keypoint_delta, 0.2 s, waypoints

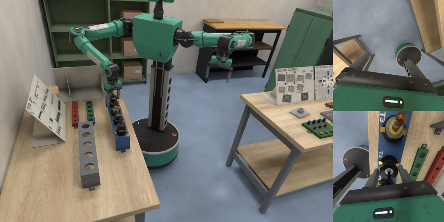R -291 807 1305, 1 100 0, -80 1 -59, 57. L 343 536 1176, 0 100 0, -93 0 36, 110. Base. Camera 960, 5 56 83, 100 -9 0

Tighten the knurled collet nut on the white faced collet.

R500500500467500477531499525 L500500500500500500500500500 B500500500
